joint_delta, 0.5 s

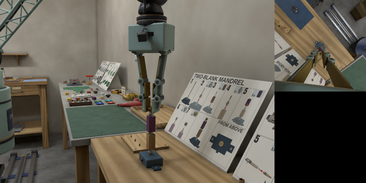R joints 51 55 59 0 66 88, 668 -781 193, 0 0 -100, -66 75 0, 18. Torso joints 176. Camera 394 -1458 346, 32 94 -15, 95 -32 0

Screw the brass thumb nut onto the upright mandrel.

R500500501499499831491
